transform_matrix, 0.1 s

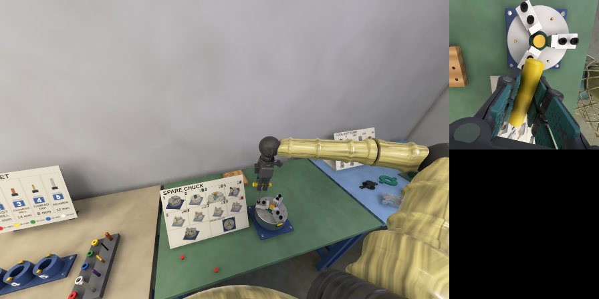R 533 -412 261, 0 0 -100, -91 42 0, 20. Base. Camera 132 -37 833, 76 -33 -57, -40 -92 0
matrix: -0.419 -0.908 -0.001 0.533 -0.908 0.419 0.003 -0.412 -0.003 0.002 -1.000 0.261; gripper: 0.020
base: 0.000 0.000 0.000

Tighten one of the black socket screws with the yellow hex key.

matrix: -0.161 -0.987 -0.002 0.533 -0.987 0.161 0.004 -0.411 -0.003 0.002 -1.000 0.265; gripper: 0.000
